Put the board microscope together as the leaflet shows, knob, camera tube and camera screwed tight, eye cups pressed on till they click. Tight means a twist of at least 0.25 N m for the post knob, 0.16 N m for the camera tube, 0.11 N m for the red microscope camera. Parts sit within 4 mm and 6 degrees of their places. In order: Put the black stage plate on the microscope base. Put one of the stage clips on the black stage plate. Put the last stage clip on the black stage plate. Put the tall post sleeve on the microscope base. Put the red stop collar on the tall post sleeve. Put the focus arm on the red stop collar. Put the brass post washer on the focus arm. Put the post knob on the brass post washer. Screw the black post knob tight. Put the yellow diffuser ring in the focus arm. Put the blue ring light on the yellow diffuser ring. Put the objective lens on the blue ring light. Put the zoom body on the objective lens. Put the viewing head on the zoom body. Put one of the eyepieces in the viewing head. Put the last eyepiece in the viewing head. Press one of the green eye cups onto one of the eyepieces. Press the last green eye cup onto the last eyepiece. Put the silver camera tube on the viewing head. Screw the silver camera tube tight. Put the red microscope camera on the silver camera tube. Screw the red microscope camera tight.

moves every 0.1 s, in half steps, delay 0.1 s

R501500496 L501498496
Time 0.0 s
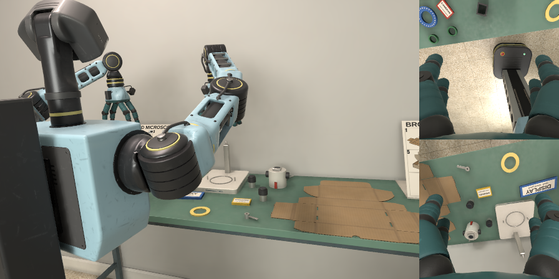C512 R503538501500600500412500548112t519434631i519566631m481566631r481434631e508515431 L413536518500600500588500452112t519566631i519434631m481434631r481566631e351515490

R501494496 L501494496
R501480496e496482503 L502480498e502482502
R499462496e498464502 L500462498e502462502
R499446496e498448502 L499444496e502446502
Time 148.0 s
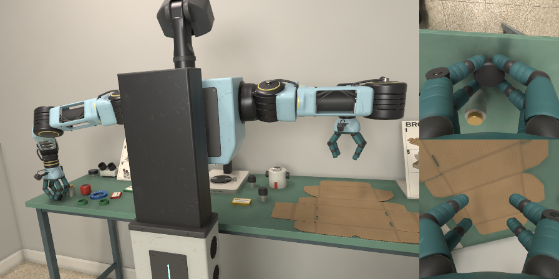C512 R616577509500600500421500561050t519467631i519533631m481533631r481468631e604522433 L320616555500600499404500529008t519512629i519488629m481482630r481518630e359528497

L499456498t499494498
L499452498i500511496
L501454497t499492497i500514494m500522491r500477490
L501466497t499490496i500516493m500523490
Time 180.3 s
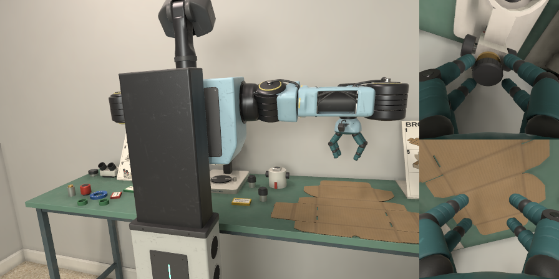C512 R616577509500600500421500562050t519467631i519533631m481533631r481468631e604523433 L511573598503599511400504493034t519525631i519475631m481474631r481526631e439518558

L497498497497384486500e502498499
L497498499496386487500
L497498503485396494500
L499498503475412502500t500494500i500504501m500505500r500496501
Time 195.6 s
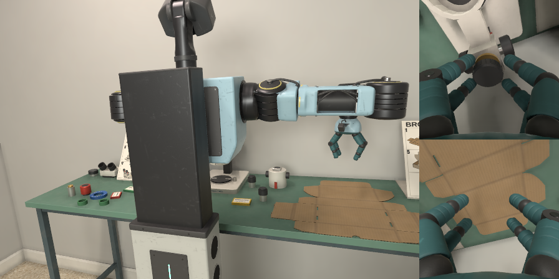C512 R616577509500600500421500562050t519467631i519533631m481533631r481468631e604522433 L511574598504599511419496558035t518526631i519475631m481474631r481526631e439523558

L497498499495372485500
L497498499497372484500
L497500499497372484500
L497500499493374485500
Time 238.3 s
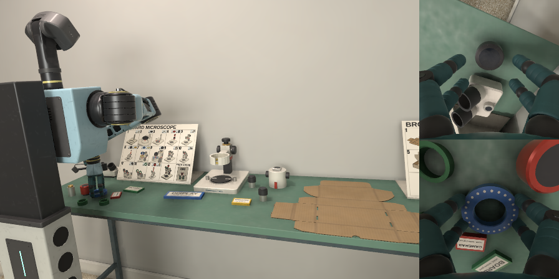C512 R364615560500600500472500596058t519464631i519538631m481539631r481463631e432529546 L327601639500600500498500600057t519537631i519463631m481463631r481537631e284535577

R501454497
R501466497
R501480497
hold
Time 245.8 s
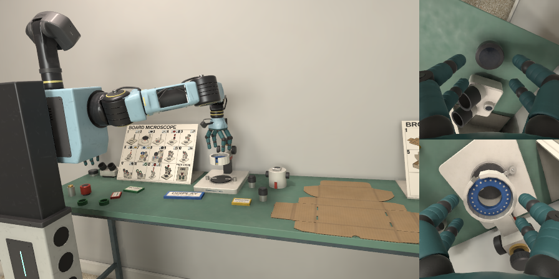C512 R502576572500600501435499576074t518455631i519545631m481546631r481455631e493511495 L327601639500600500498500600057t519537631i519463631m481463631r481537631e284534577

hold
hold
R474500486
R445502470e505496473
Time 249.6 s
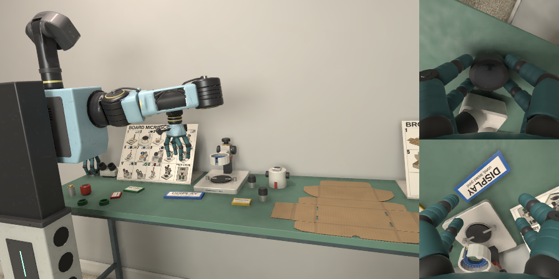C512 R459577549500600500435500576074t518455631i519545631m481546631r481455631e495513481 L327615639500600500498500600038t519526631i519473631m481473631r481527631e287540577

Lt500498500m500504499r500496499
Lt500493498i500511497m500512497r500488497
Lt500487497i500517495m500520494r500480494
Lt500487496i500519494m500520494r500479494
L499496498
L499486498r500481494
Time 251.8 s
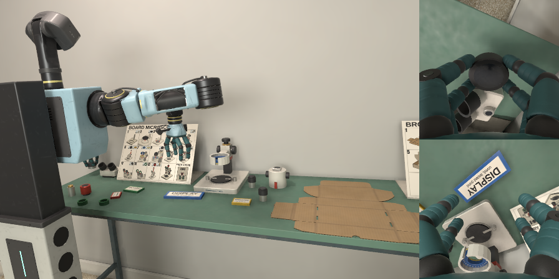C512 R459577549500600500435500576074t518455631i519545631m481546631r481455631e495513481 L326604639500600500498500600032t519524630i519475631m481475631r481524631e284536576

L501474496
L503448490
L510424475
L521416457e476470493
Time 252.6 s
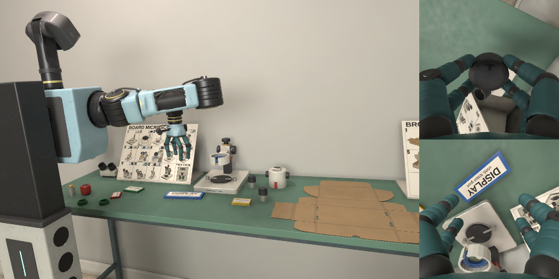C512 R459577549499600500435500576074t518455631i519545631m481546631r481455631e495513481 L333587627500600501498499600032t519524630i519475631m481475631r481524631e278530574

L550480394
L552482393
L552482393
L552482393
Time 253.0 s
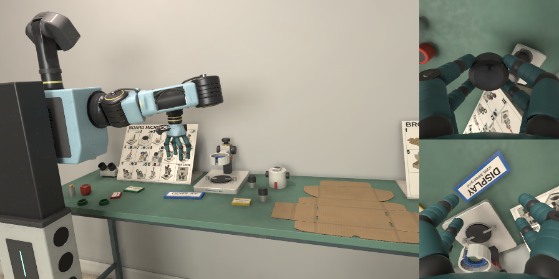C512 R459577549500600500435500576074t518455631i519545631m481546631r481455631e495512482 L342583608500600501498499600032t519524630i519475631m481475631r481524631e274529572

L552482395
L549482398
L542486413
L532488434
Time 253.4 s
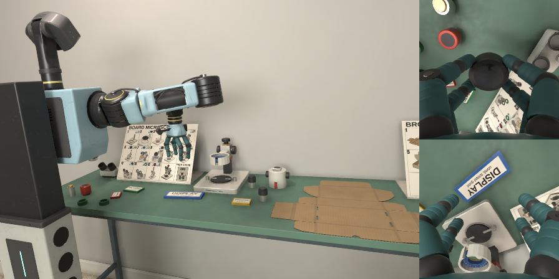C512 R459577549500600500435500576074t518455631i519545631m481546631r481455631e495512482 L351580590500600501498499600032t519524630i519475631m481475631r481524631e276530573

L518492460
hold
hold
hold
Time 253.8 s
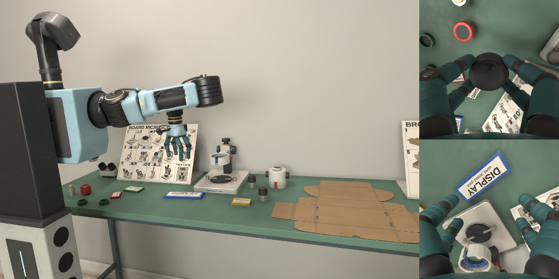C512 R459577549500600500435500576074t518455631i519545631m481546631r481455631e495512482 L354579584500600500498500600032t519524630i519475631m481475631r481524631e278530574

hold
B501497498
B503490493
B507480486
B511468479
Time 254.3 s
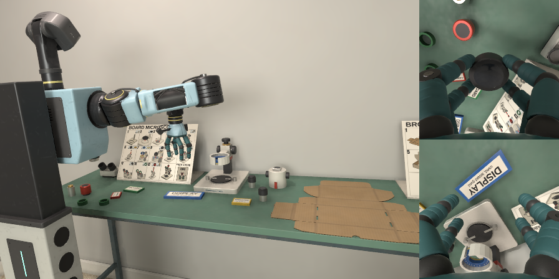C512 R460577548500600500436500577074t518455631i519545631m481546631r481455631e497512480 L356579584500600500499500600032t519524630i519475631m481475631r481524631e281530575

B514458473
B516450467
B518444463
B519440460
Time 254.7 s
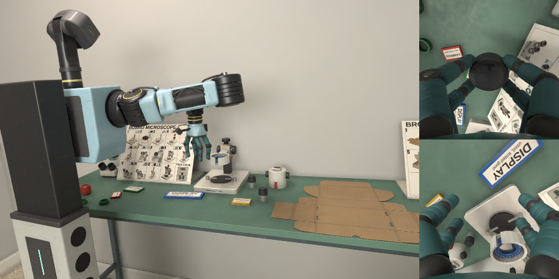C512 R484577540500600500442500581074t518455631i519545631m481546631r481455631e514512469 L382580584500600500507500600032t519524630i519475631m481475631r481524631e307530581

B520438458
B520438458
B519440460
B518443463
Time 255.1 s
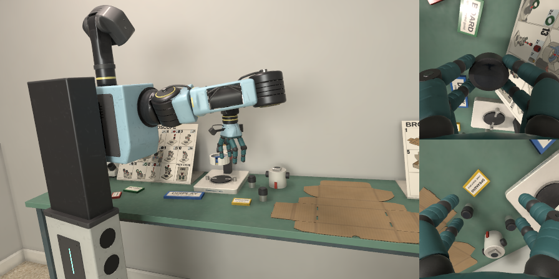C512 R518577523500600500452500588074t518455631i519545631m481546631r481455631e539512450 L423579580500600500519500598032t519524630i519475631m481475631r481524631e347530586

B516449466
B514458471
B511467478
B507477485
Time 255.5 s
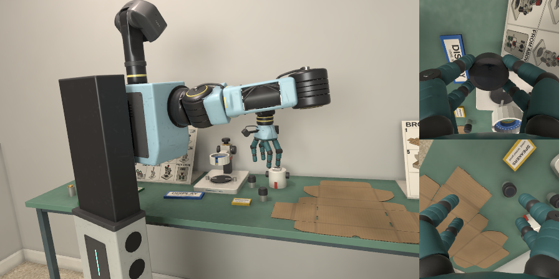C512 R546578505499600501462499592074t518455631i519545631m481546631r481455631e558512431 L457579572499600500529500596032t519524630i519475631m481475631r481524631e381530586

B504488492
hold
hold
hold
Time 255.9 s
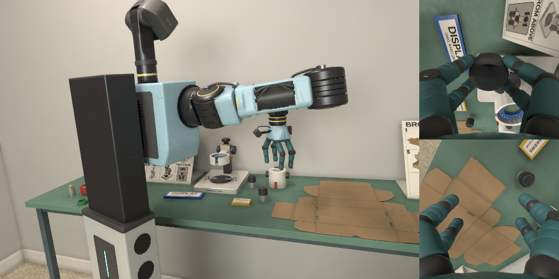C512 R552577500499600501464499593074t518455631i519545631m481546631r481455631e564512425 L465579569500600500532500595032t519524630i519475631m481475631r481524631e390530585

hold
hold
hold
hold
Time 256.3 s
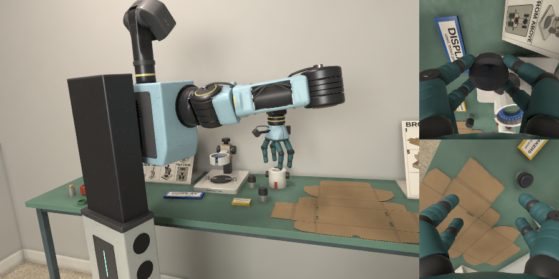C512 R552577501500600500464500593074t518455631i519545631m481546631r481455631e563512425 L465579569500600500532500595032t519524630i519475631m481475631r481524631e390530585

hold
L521490501500496500500
L551480503500490500500
L583470505500484500500
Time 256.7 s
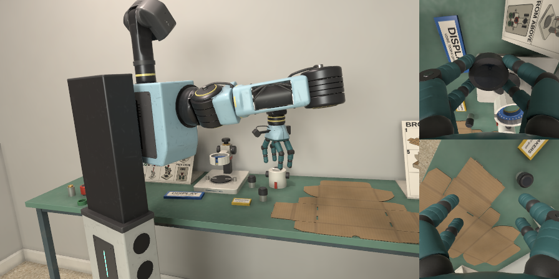C512 R552577501500600500464500593074t518455631i519545631m481546631r481455631e563512425 L466579569500600500531500595032t519524630i519475631m481475631r481524631e391530586

L600464506502480499500
L609460507502480499500
L612458508502478499500
L607466506502480499500
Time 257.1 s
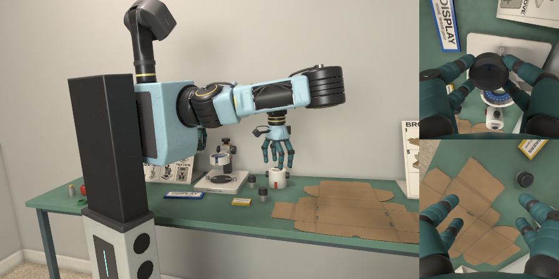C512 R552577501500600500464500593074t518455631i519545631m481546631r481455631e564512425 L482574571499600500521500598032t519524630i519475631m481475631r481524631e409530587

L599478505503480497500
L569506503503486497500
L538528503
L513530503
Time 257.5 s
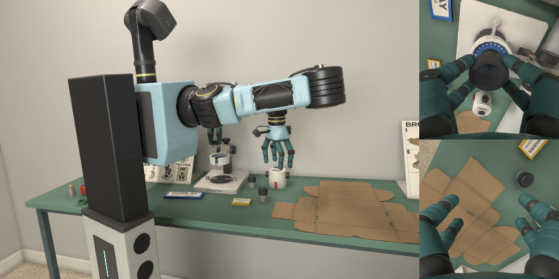C512 R552577501500600500464500593074t518455631i519545631m481546631r481455631e563512425 L500570572499600500509500600032t519524630i519475631m481475631r481524631e426528585

hold
hold
hold
hold
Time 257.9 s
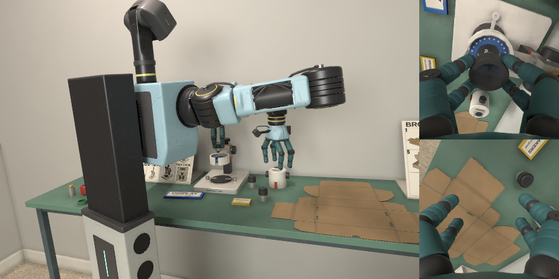C512 R552577501500600500464500593074t518455631i519545631m481546631r481455631e563512425 L502574572500600501508499600032t519524630i519475631m481475631r481524631e427530584

L497516500
L497532500499498498500
L496544498
L496542498499500498500
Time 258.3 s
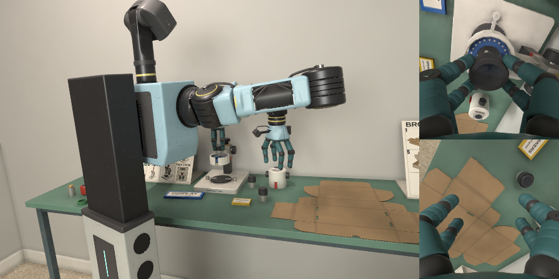C512 R552577501500600500464499593074t518455631i519545631m481546631r481455631e563512425 L502577572500600500508500600032t519524630i519475631m481475631r481524631e427531584

L496536498
L497526500
L497516500
hold
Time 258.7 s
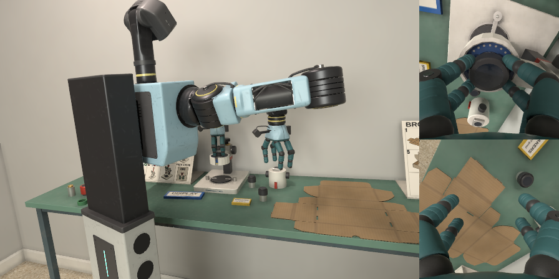C512 R552577501500600500464499593074t518455631i519545631m481546631r481455631e563512425 L502584572500600500508500600032t519524630i519475631m481475631r481524631e426534584

hold
hold
Lt500492499i500514496m500515496r500486496
Lt500497500i500505499m500505499r500495499
Lt500501500i500499500m500499500r500501500
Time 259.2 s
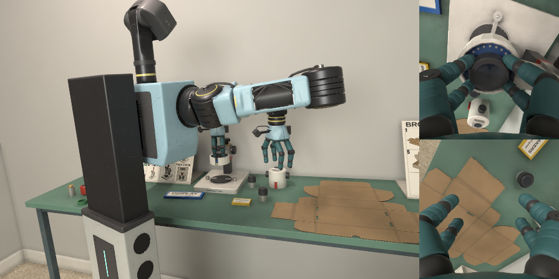C512 R552577501500600500464500593074t518455631i519545631m481546631r481455631e563512425 L502584572500600500508500600032t519524631i519475631m481475631r481525631e426535584

Lt500503500i500497500m500497500r500503500
Lt500505500i500495500m500495500r500505500
Lt499508500i500493500m500493500r500508500
Lt499509500i500492500m500492500r500508500
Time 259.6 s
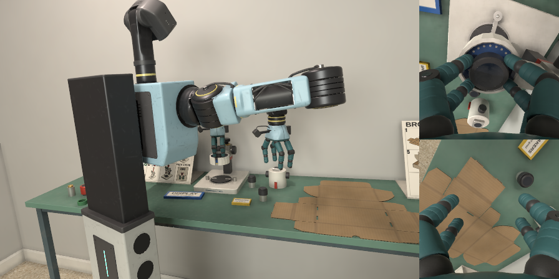C512 R552577501500600500464499593074t518455631i519545631m481546631r481455631e563512425 L502584572500600500508500600038t519527631i519473631m481473631r481527631e426535584

Lt499509500i500491500m500492500r500509500
Lt500509500i500491500m500491500
Li500492500r500508500
Lt500507501i500499501
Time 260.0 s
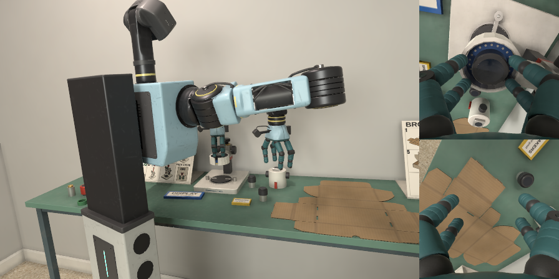C512 R552577500500600500464499593074t518455631i519545631m481546631r481455631e563512425 L502584572500600500508500600051t518532630i519465631m481465631r481532631e426534584

Li500503500m500499500r500507500
Lt500497500i500507500m500506500r500497500
Lt500492499i500510499m500510499r500489499
L497502500t500491499i500509499m500511499r500487499
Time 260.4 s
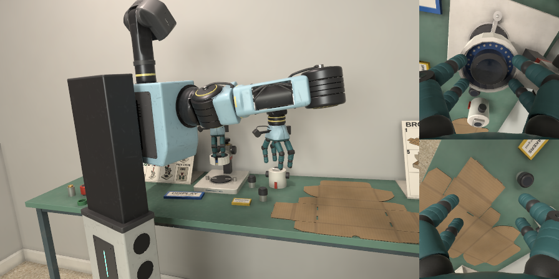C512 R552577501500600500464499593074t518455631i519545631m481546631r481455631e563512425 L502584572500600501508499600053t518536631i519466631m481465631r481535630e426534584

L497486500t500491500i500510499m500510499r500488499e500486503
L497464500t500494500i500510499m500510499r500492499
L497448500t500505501i500494501m500494501r500508501
L496446498
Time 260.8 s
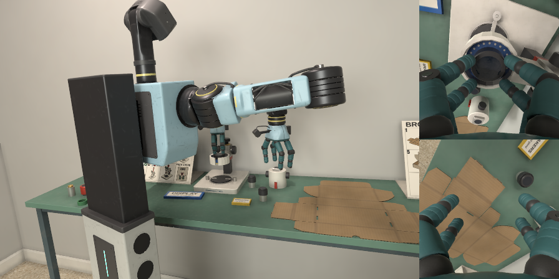C512 R552577501500600500464500593074t518455631i519545631m481546631r481455631e563512425 L502580572501600500508500600033t518526630i519477630m481477630r481522629e426532584

L496464498
L497482500
L499496498498500501500
hold
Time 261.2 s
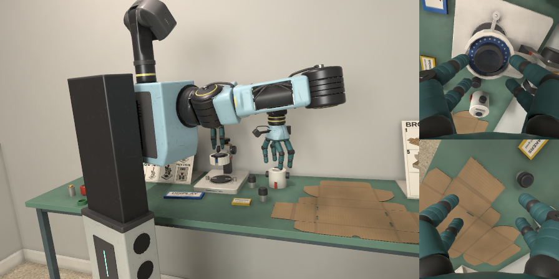C512 R552577501500600500464499593074t518455631i519545631m481546631r481455631e563512425 L502574572501600500508500600049t518533631i519467631m481468631r481532631e427530584

hold
R503506526500510500500i500501500r500499500 L490476500500498500500r500501500
R508512555500522500500t500498500i500503500m500501500r500498500 L478456505500496500500t500502500i500498500m500498500r500503500
R516520590500534500500 L450456515500490500500
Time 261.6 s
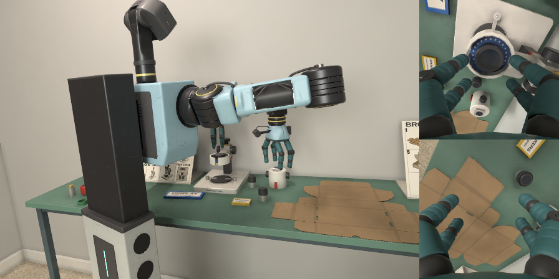C512 R553578503499600500468500595074t518455631i519545631m481546631r481455631e564511426 L501572572500600500507500600050t518533631i519467631m481467631r481533631e427529584

R520526610500542500500t500497500i500503500m500503500r500497500 L419474524500484500500t500504500i500496500m500496500r500504500
R521530625502548499500 L393494530500480500500i500497500
R522530629502550499500t500497500i500503500m500504500r500497500e493496634 L378504534500478500500t500504500i500496500m500496500r500504500
R522530629503550497500 L373508533498476501500m500497500
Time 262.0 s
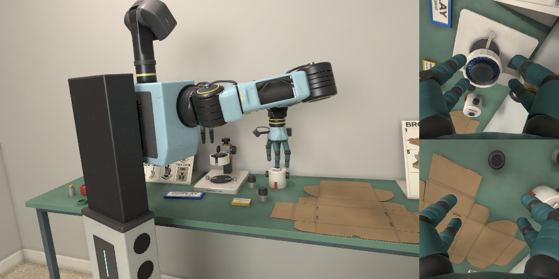C512 R557583522499600499493501600080t518452631i519548631m481548631r481452631e566509446 L488568576501600500498500600056t518537631i519464631m481464631r481536631e415528587

R523530628503550497500t500497500i500503500m500503500r500497500 L371510532498476501500t500504500i500496500m500496500r500504500
R523530628503548497500 L371510532498476501500
R524530622503546497500t500498500i500502500m500502500r500497500 L374510532500476503500t500504500i500496500m500495500r500504500
R519524603503540497500r500498500 L373510533498474504500
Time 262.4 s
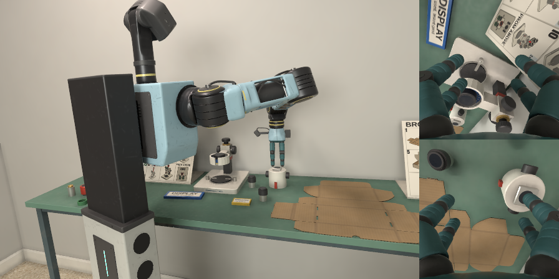C512 R561589545499600499523502597086t518449631i519550632m481551631r481449631e562511469 L465570582502600500483500599064t518540631i519460631m481461631r481540631e392528586

R513518577503530497500 L374510532500474503500t500504500i500496500m500495500r500504500
R508510542503518497500 L373510531498476501500m500497500
R504504517 L373508531498476501500t500504500i500495500m500496500r500505500
L373508531500476503500
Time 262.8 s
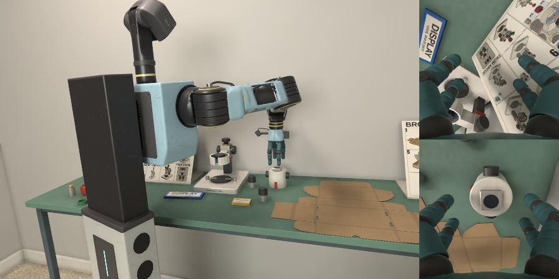C512 R563592558499600499539501592087t518448631i519551632m481552631r481448631e555517484 L443572589501600500468501595071t518544631i519457631m481456631r481543631e370525577

L376508531500474503500t500503500i500495500m500496500r500505500
L377508532500476503500i500497500
L377508532501476502500t500504500i500496500m500496500r500504500e436468418
L376508531501476502500t500503500
